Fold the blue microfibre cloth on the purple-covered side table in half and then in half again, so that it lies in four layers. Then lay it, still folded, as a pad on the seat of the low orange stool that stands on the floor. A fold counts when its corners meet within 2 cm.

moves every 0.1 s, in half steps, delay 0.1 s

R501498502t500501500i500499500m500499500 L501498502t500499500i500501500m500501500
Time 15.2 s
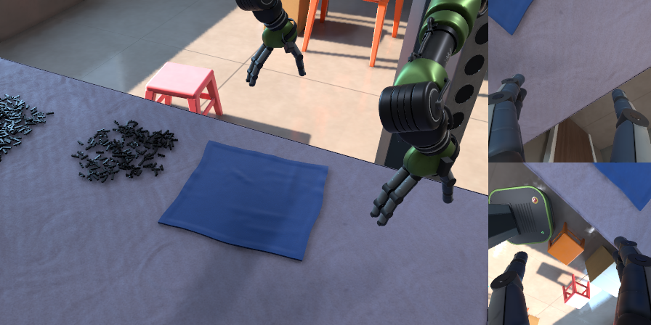C539 R525665548500600500406500466126t500425646i512574647m488574647e565584603 L581660417500600500594500534126t500575645i512426647m488426647e604579485

R500496496501502502500t500509500i500491500m500491500 L495496498494494502500t500491500i500509500m500509500
R499490487500504504500t500512500i500488500m500488500 L482494487488484507500t500488500i500512500m500512500
R498482473500508506500t500511500i500489500m500489500 L467488476477470513500t500489500i500511500m500511500
R497474458499512509500t500510499i500490499m500490499 L455482466468456518500t500489500i500511500m500511500
R499466447499516509500t500511500i500489500m500489500 L447476460463444520500t500489500i500511500m500511500
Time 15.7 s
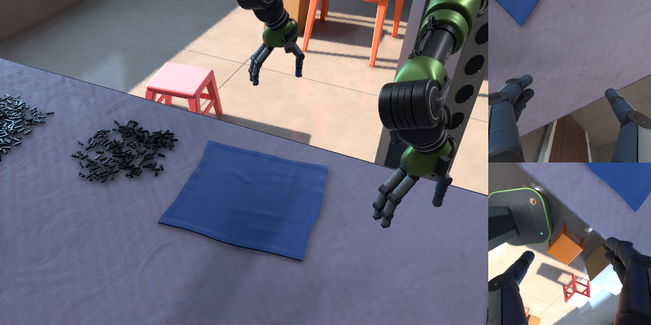C539 R525664545498600500405498468107t500437646i512561647m488561647e565584602 L578659414497600492590506544108t500563646i512438647m488438647e603579485

R501462442499518509500t500511500i500489500m500489500 L443470457462438523500t500489500i500511500m500511500
R503460441499520509500t500512500i500488500m500488500 L444466459464432524500t500489500i500511500m500511500
R507460440499520509500t500511500i500489500m500489500 L447462462469430527500t500489500i500511500m500511500
R510458441498520507500t500511500i500489500m500489500 L452458469472428528500t500489500i500511500m500511500
R513456439498520507500t500511500i500488500m500488500 L454456475476426528500t500489500i500511500m500511500
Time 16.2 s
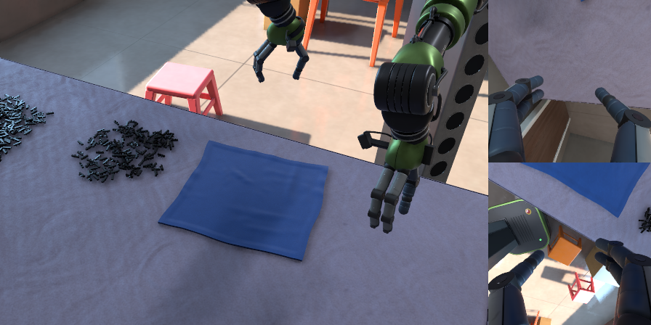C539 R525656533491600501402492481074t500454646i512545647m488545647e564582598 L566653405492593464560533573075t500547646i512454647m488454647e603579486

R516456440498520505500t500512500i500488500m500488500 L459456481481426529500t500489500i500512500m500512500
R520456441498520505500t500501500i500499500m500499500 L462456489487424528500t500493500i500507500m500507500
R522454440497520503500t500511498i500492499m500492499 L464456496492424529500t500490498i500508499m500508499
R525452441497520503500t500504500i500496500m500496500 L465456503496424529500t500496500i500504500m500504500
R529452442496520501500t500511498i500491499m500491499 L464458512501424530500t500491498i500508499m500508499
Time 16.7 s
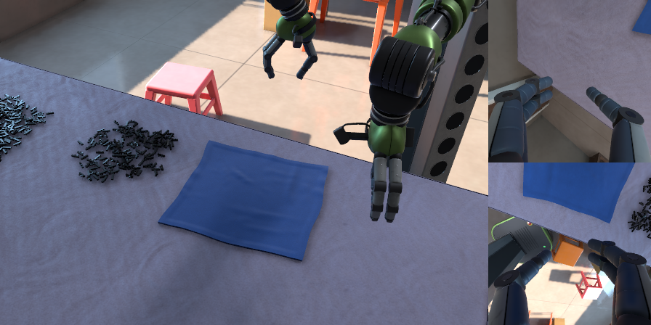C539 R529647520488599501401488495050t500466645i512534647m488534647e564580592 L558644401498587451508549587048t500533645i512468647m488468647e602580487

R532450443496520501500t500522494i500482496m500482496 L465458520506424528500t500481494i500516496m500516496
R536450443496520500500t500506499i500495499m500495499 L464460529512424527500t500494499i500505499m500505499
R540450447497520499500t500494502i500504501m500504501 L462460536517424528500t500506502i500496501m500496501
R543450445497522497500i500509502m500509502 L461460543521426528500
R546448446497520497500t500491502 L459458550526428529500t500508502
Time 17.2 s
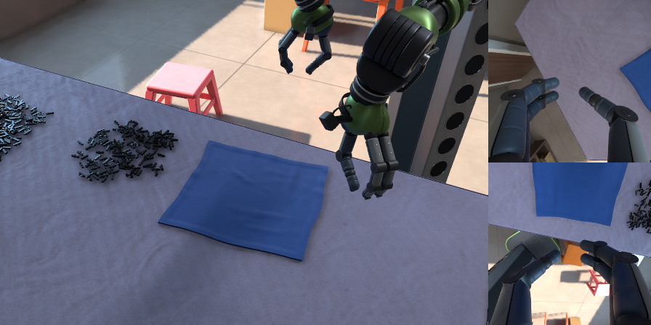C539 R536638508488599501401487510034t500475644i512526646m488526646e565578587 L550636405506590457453541578035t500526644i512474646m488474646e602580488

R549448449498520494500 L455456557532430528500
R552446450498520494500 L452454565536432527500
R553446452498520494500 L449452569540436526500
R556448455497518493500 L448448573543440524500
R550454462497516493500 L453452567543448522500
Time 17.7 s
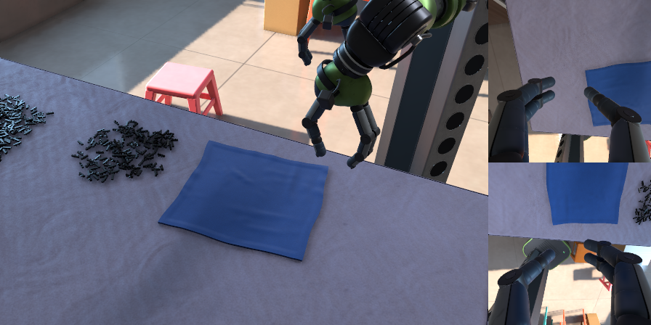C539 R546627497491600502403491524043t500469646i512529646m488529646e567576581 L540628417504598482415513551044t500531646i512470647m488470647e601581489

R542462469498512494500 L462458557537460518500
R530474482500508496500 L474470540526474512500
R516484492 L488482524514486508500
R508492499499502498500
hold
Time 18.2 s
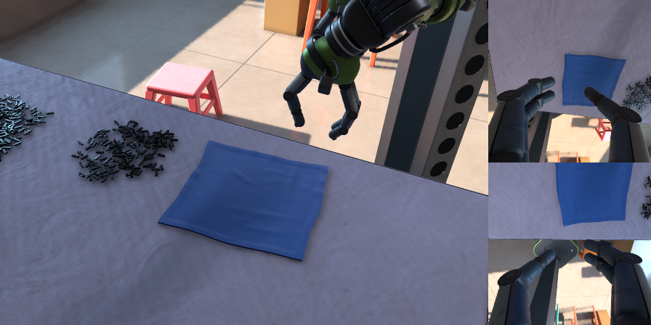C539 R553621492495600502405494531043t500469646i512529646m488529646e568574578 L533621426495600501405495531044t500531646i512470647m488470647e601581490

L501496504
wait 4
R502498506 L502496506
hold
hold
hold
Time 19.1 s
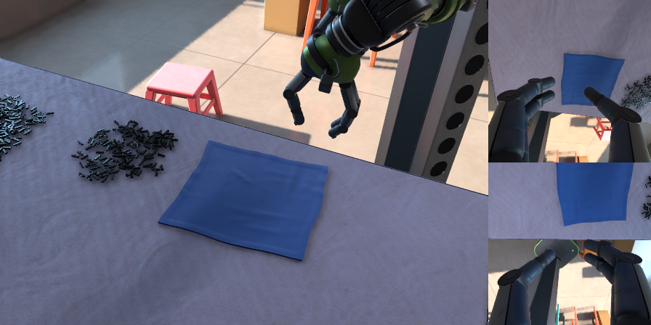C539 R553621492495600502405495531043t500469646i512529646m488529646e569574578 L533621426495600502405495531044t500531646i512470647m488470647e602581491

hold
hold
R503502501 L503504501
R503512501e499512496 L503512501e497512497
R503522501e499524496 L503522501e497524497
R501536504e499538496 L501534504e497538497
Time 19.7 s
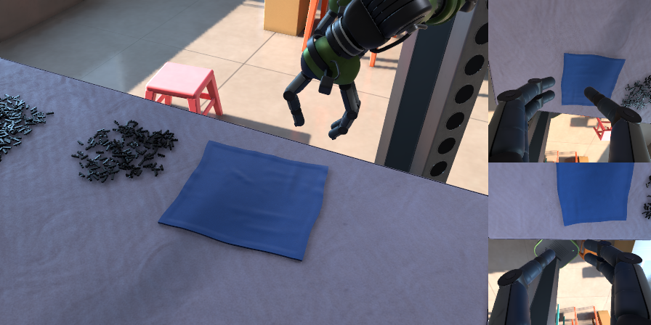C539 R553622492495600502405495531043t500469646i512529646m488529646e569574578 L533622426495600502405495531044t500531646i512470647m488470647e602581491

R501544502e499546496 L501544502e497546497
R501556504e499552498 L501554504e497552497
R501564504e499554498 L501564504e499554498
R501562504e499554498 L501562504e499554498
R501560504e499554498 L501560504e497554499
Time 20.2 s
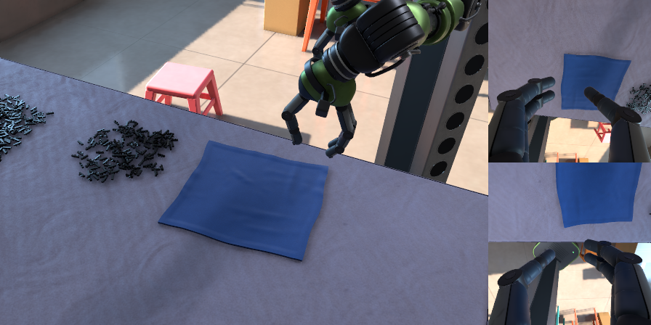C539 R553633492495600502405495531043t500469646i512529646m488529646e569584578 L533633426495600502405495531044t500531646i512470647m488470647e602591491

R501556502e499554496 L501554502e497554497
R501556502e499554496 L501554502e497554497
R501552502e499554496 L501552502e497554497
R501554504e499554498 L501552502e497554497
R501552504e499554498 L501550502e497554497
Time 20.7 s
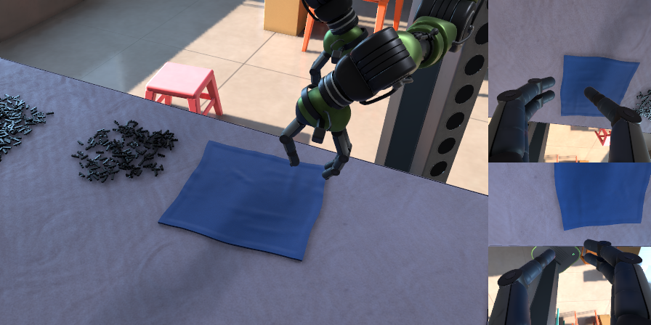C539 R553645492495600502405495531043t500469646i512529646m488529646e569595578 L533645426495600502405495531044t500531646i512470647m488470647e602602491

R501554504e499554498 L501552504e497554497
R501552502e499554496 L501552504e499554496
R501554502e499554496 L501554504e499554498
R501552502e499554496 L501552502e499554496
R501554504e499554498 L503554501e499554496
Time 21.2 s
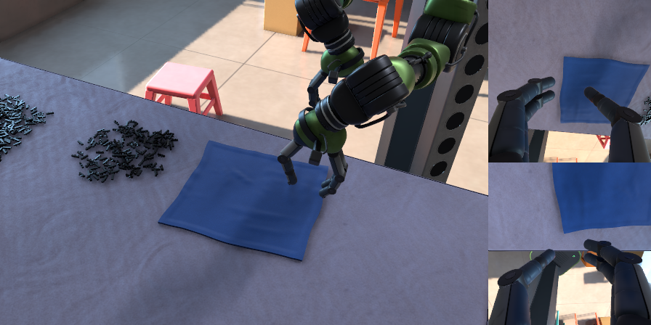C539 R553656492495600502405495531043t500469646i512529646m488529646e569607578 L533656427495600502405495531044t500531646i512470647m488470647e602613491

R501552504e499554498 L503552501e499554496
R501554504e499554498 L503552503e499554496
R503554501e499554496 L501552504e497554497
R503554501e499554496 L501554504e497554497
R501556502e499554496 L501556502e497554497
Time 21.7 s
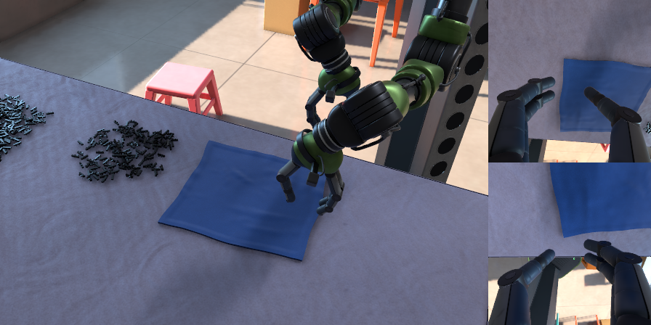C539 R553667492495600502405495531043t500469646i512529646m488529646e569618578 L534667427495600502405495531044t500531646i512470647m488470647e602625491

R501554502e499554498 L501552502e497554497
R501556502e499554498 L501554502e497554497
R501552502e499554498 L501550502e497554497
R501552504e499554498 L501552502e497554497
R501550504e499554498 L501552502e497554497
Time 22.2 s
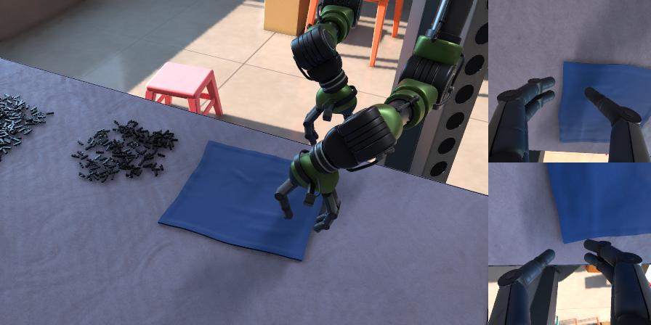C539 R553679492495600502405495531043t500469646i512529646m488529646e569629578 L533679426495600502405495531044t500531646i512470647m488470647e602636491

R501548504e499554498 L501548504e497554497
R501540502e499552496 L501540504e497552497
R501530502e499540496 L501528504e497540497
R501518502 L501516502
hold
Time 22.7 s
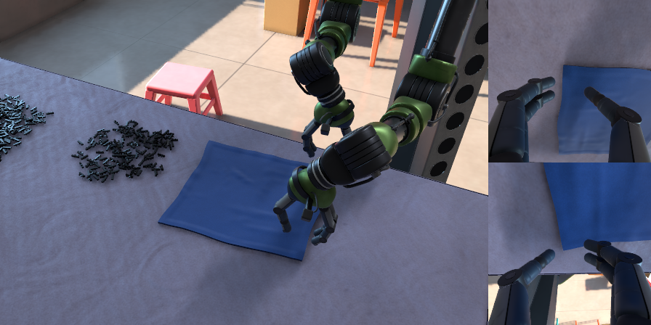C539 R553687492495600502405495531043t500469646i512529646m488529646e569640578 L533687427495600502405495531044t500531646i512470647m488470647e602647491

hold
hold
R503502501 L503502501
R502518499 L501518497
R504534499 L500536496
R504548499 L498548494
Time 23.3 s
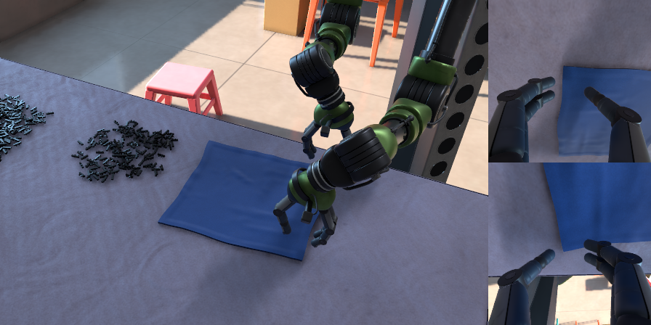C539 R553689492495600502405495531043t500469646i512529646m488529646e569641578 L533689426495600502405495531044t500531646i512470647m488470647e602648490

R504550499 L498550494
R504538500 L499536498
R503520501 L500520500
hold
hold
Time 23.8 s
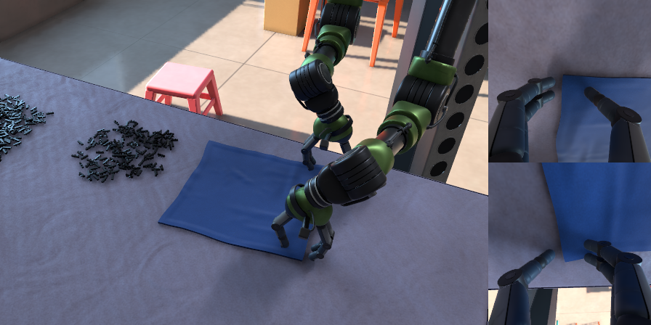C539 R554697492495600502405495531043t500469646i512529646m488529646e569641578 L533697425495600502405495531044t500531646i512470647m488470647e601648490

hold
hold
R501502502 L501500502
R501506502t500504500i500497500m500497500 L501502502t500497500i500503500m500504500
Rt500505499 Lt500494499i500504499m500504499
Rt500503500 Lt500497500i500503500m500503500
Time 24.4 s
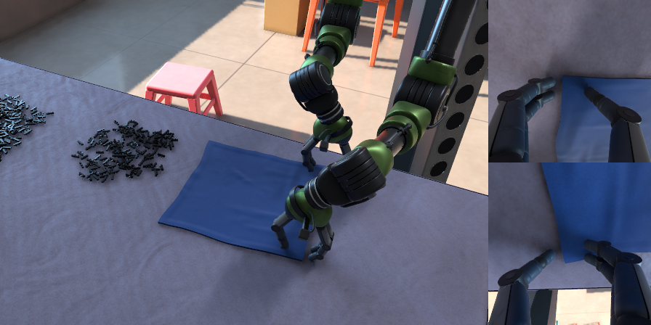C539 R554698492495600502405495531041t500470646i512529646m488529646e569641578 L533698425495600502405495531041t500530646i512471647m488471647e601648490

R501502504t500506498i500496499m500496499 L501500502t500493498i500506499m500505499
R501504504t500512497i500491498m500491498 Lt500498500i500502500m500502500
Rt500518494i500486496m500486496 L501502502t500497500i500502500m500502500
Rt500518494i500484496m500484496 Lt500491498i500506499m500507499
R501502502t500513495i500487497m500487497 Lt500499500i500501500m500501500
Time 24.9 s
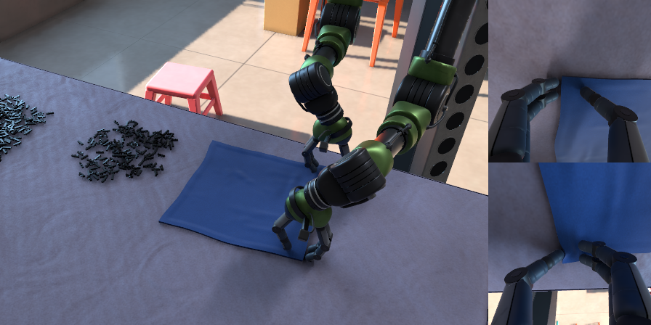C539 R554698492495600502405495531016t500486641i512519644m488519644e569641578 L533698425495600502405495531031t500524645i512476646m488476646e601648490

R501504502t500504500i500494500m500493500 Lt500491497i500508498m500507498
Rt500498503i500499502m500499502 L503500503m500506499
R501504502t500496504i500502502m500502502 L501502504t500495499i500505499m500505499
R501506502t500496503i500502502m500502502 L501502502t500500501i500501501m500501501
Rt500496503m500503502
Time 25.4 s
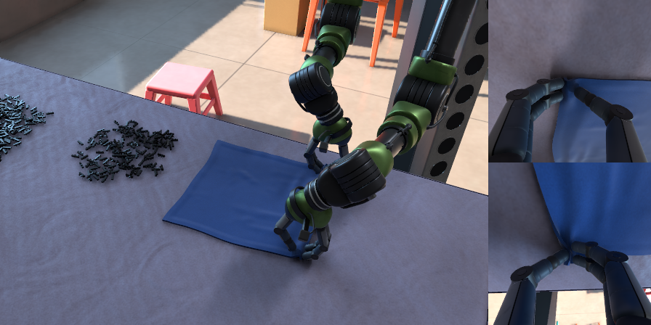C539 R554699492495600502405495531004t500490642i512511644m488511643e569641578 L533699425495600502405495531015t500515642i512483644m488483645e602648490

Ri500503502 Lt500502502i500499501
R501504502t500497502m500503502 L501502502
Ri500503502 L501504502t500502501
Rm500503502 Lt500502501i500499501
Rt500496501i500504502m500504502 Lm500498501
Rt500494501i500506501m500506502 Lt500503501i500498501
Rt500493501i500507501m500507502 Lt500504501
Rt500493502i500507502m500507502
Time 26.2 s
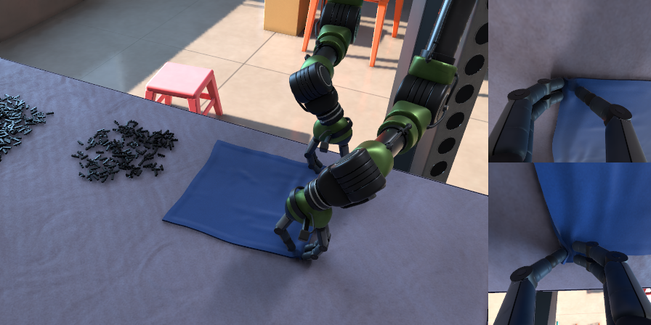C539 R554698492495600501405495531009t500486644i512513645m488512645e569641578 L533699425495600502405494531016t500517644i512483645m488483645e601648490

Rt500494502i500506502m500507502 L501502502t500504502i500497502m500497502
Rt500499502i500501502m500502502 Lt500499501i500501501m500501501
Rt500504499i500497500m500497500 Lt500495499i500503500m500503500
Rt500513495i500491497m500490497 Lt500486495i500510497m500510497
Rt500519492i500486495m500485495 Lt500480491i500515494m500515494
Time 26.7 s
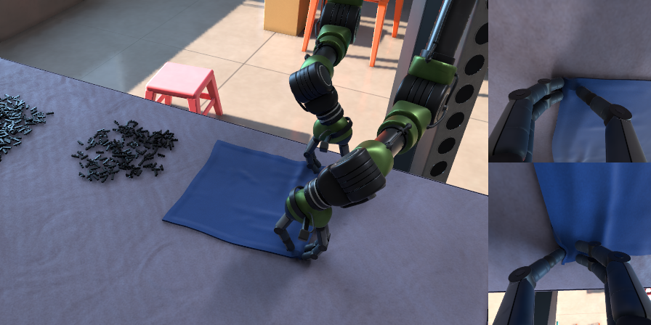C539 R554698492495600501405495531015t500484645i512516646m488515646e569641578 L533698425495600502405494531017t500517645i512484646m488484646e601648490

Ri500487495 Li500514495m500514495
Rt500511495i500490497m500489497 L503500501t500488494i500510496m500511496
Rt500510495i500490497 L503500501t500489495
Li500509497
Rt500511495m500490496 L501502502t500488495
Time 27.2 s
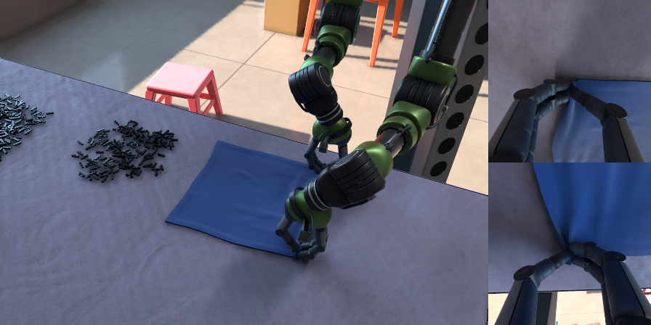C539 R554699492495600502405494531000t500494641i512508644m488508644e569641578 L533699425495600502405495531000t500508641i512492643m488492643e601648490

R501506504t500510496 Li500510497
Li500510496
Rt500511495i500490496m500489496 Lm500510496
R501508504 L501504502t500487494
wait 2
R492490507499500496500 L491486505499500496500i500511496
R481470512500500494500 L479466508500500494500
R463444516499502492500t500512494 L463440514496500491500
R448422522496502491500i500490495m500489495 L448420520496500491500
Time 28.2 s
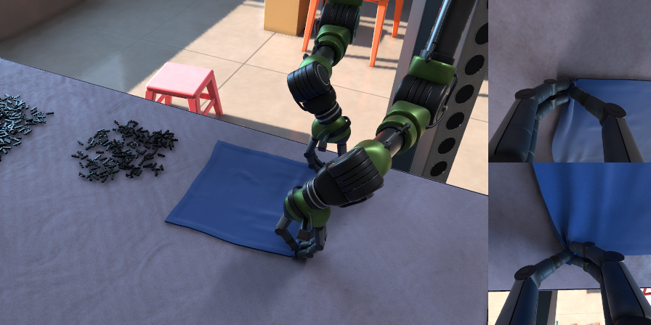C539 R553697492496600501405496531000t500494642i512508644m488507644e568641578 L532698426496600502405496531000t500507642i512492645m488492644e601648490

R433414527497500493500 L435412527i500511495m500511496
R426414530 L426412530
R420420530494500502500 L418418533
R417426534488500507500 L414426533t500486493
R409442537480500510500 L406440535
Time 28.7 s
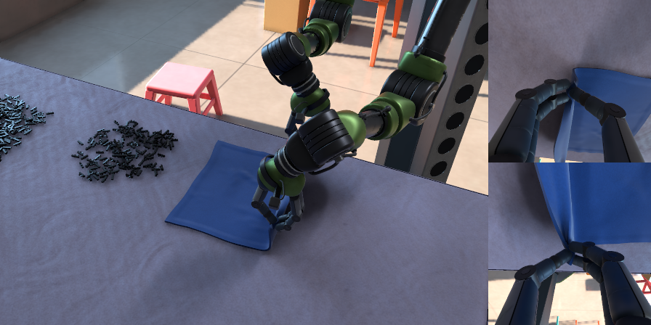C539 R540681496500600499405501531000t500495641i512508644m488507644e562640579 L519682430500600500405500531000t500508642i512492645m488493644e592644487

R404460541479500512500 L403458537
R400492540485500510500i500490496 L399488538
R402520539494500507500 L402516539500500500500
R408546533506500500500 L408542535
R417558529517500494500 L418556531
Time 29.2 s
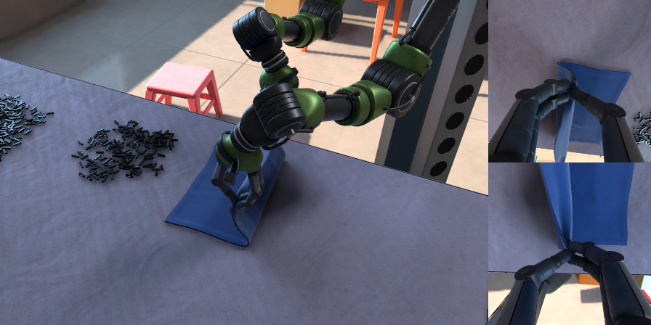C539 R520675503494599488405498531000t500495642i512507644m488507644e555640584 L499675436501600500405501531000t500508642i512492645m488493644e580637486

R434554523520500490500i500490495 L437552526
R455540517519500488500 L454538520
R475522512 L475520512
L490508508
hold
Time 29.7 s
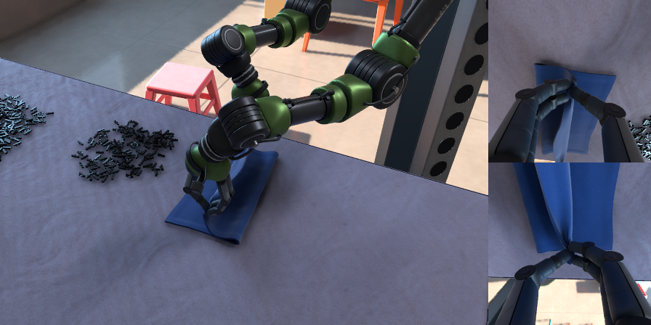C539 R507685507500600499405500531000t500495642i512507644m488507644e546633579 L486685441501600500405501531000t500508642i512492645m488493644e572632486

hold
hold
hold
R493508509 L488508509
R486516514 L479516517
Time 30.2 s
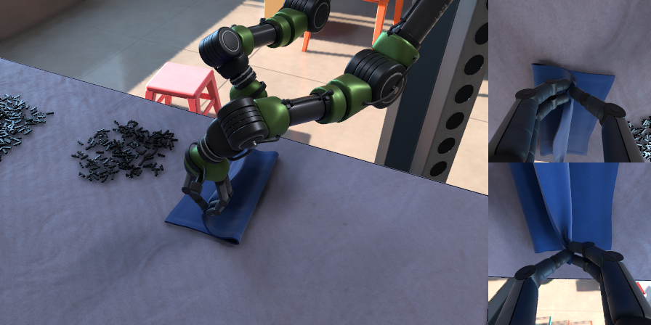C539 R506685507500600500405500531000t500495642i512507644m488507644e545633579 L485685441501600500405501531000t500508642i512492645m488493644e572632486

R477524519 L466524524
R474528523 L459528528
R472530523 L457532529
R472532523 L459534528
R471532520 L464534524
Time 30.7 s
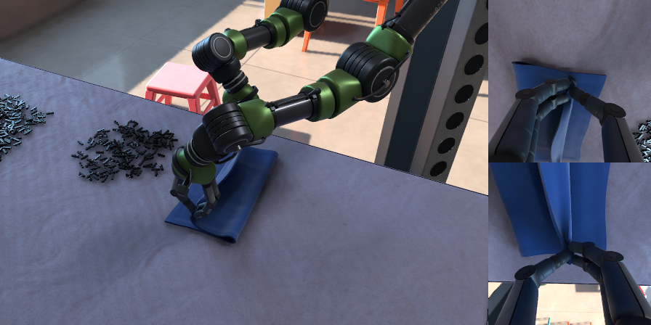C539 R501691511501600500405501531000t500495642i512507644m488507644e543632580 L478691445501600500405501531000t500508642i512492645m488493644e568629486

R474532516 L472532517
R483522511500500500500 L483522511
hold
R494502507t500506497i500495498m500494498 L494500507t500492496i500506497m500506497
R491498505t500496502i500503501m500502501 L491494505t500502501i500498500m500497501
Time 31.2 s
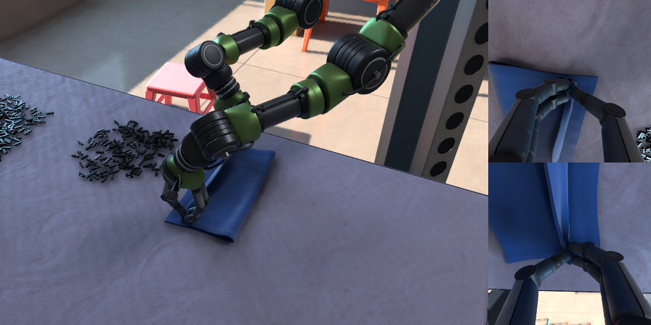C539 R497696513501600500405501531000t500495642i512507644m488507644e540630580 L473696447501600500405501531000t500508642i512492645m488493644e562623486

R488494507t500483504i500515502m500515502 L488492507t500515503i500486502m500485502
R488492507t500480504i500516502m500517502 L488492507t500518503i500484502m500484502
Rt500480503m500515502 Lm500486502
Rt500490501m500507501 L498494505t500507501i500494501m500494501
Rt500498500i500502500m500501500 Lt500501500i500499500
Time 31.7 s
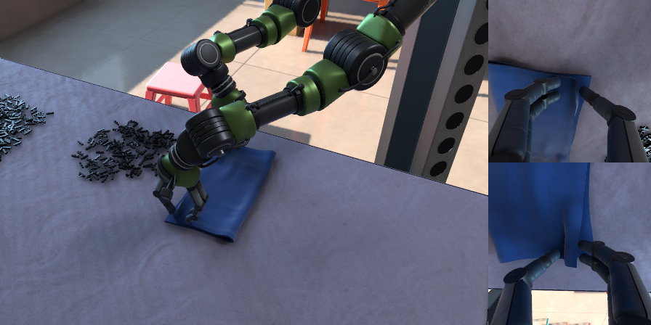C539 R495695514501600500405501531031t500475646i512522647m488523647e539629580 L470696448501600500405501531030t500524645i512477647m488477647e560621486

Rt500502500
R501498504t500503500 L503496503
hold
hold
R501472502 L503472503
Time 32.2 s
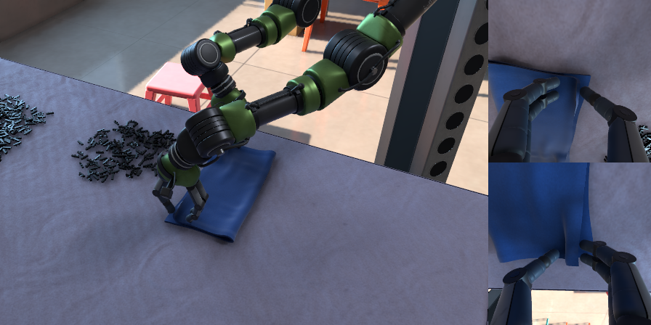C539 R495695514501600500405501531030t500476646i512523646m488523647e539629580 L470695448501600500405500531030t500524645i512477647m488477647e560621486

R496450501499498503500 L502448499498502501500
R475442503488484513500 L500440483484516502500
R451452506478470526500 L497452465467534504500
R430470507469454537500 L494470451453550505500
R420486509468446544500t500496500i500504500m500504500 L488484445446558505500t500504500i500496500m500496500
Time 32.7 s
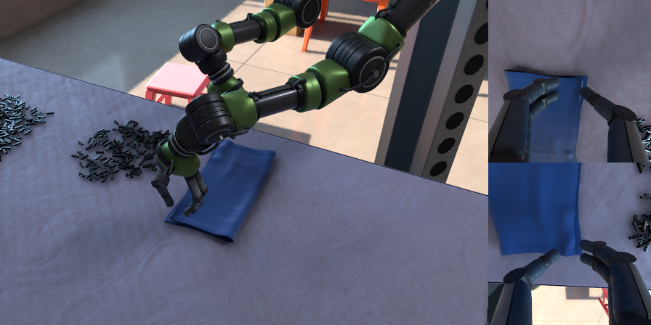C539 R490687513493599492403494522030t500476646i512523646m488523647e539630581 L470687444499599490409503541030t500524645i512477647m488477647e562623487

R421496513468440546500t500488500i500512500m500512500 L483492442442562505500t500509500i500491500m500491500
R427498515471438547500t500485500i500514500m500515500 L479498446441564503500
R434498518475434548500 L477498451441566503500
R441498520477432547500 L473498457443566502500
R450498525482430548500t500498500 L471496464445568502500
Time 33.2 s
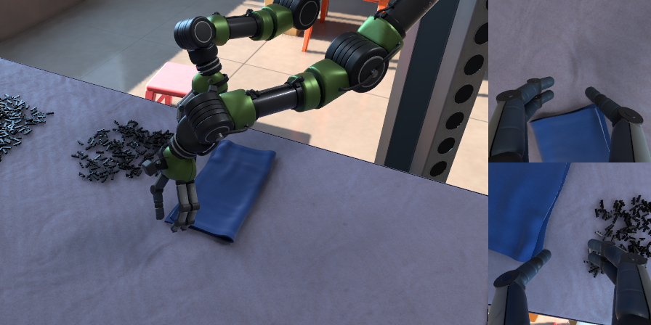C539 R473686515472589463408464484057t500462646i512536647m488537647e540634587 L466686432484588455434524571047t500533645i512468647m488468647e562623487

R458498531485430546500m500501500 L467492470444568500500
R467490536491428544500i500501500 L466482477444568500500
R475482542495428544500 L464474484445568497500
R482476549501426542500 L465468492447568495500
R489476556505426541500 L467466498447570495500
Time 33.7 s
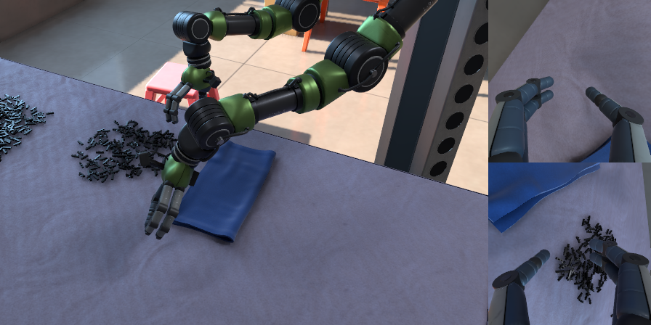C539 R465684520471575441441437450060t500461646i512538646m488538647e541639594 L458683425459567439472555579048t500533645i512468647m488468647e561623488

R494476562509424540500 L467466504448570494500
R500480568513424536500 L467468510450570491500
R504482578517424534500 L470468518450570491500
R509486586523424532500 L472472523449570489500
R513488596527426531500 L476476528450570487500
